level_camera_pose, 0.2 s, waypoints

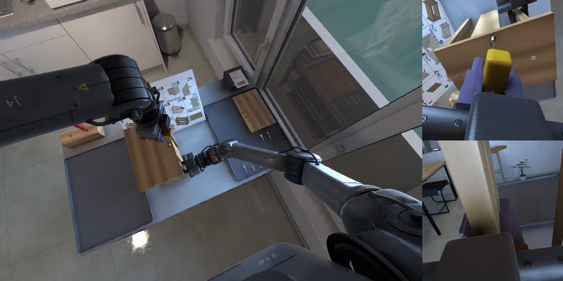R -174 774 120, -92 0 -39, -39 0 92, 20. L -157 530 205, 0 100 0, -10 0 -99, 26. Base. Camera 965, 0 94 33, 100 0 0
R456693280408500461461500592020 L461633301500600500490500401026 B500500500

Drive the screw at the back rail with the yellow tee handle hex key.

R456693280408500461461500592000 L461635301500600500446500416000
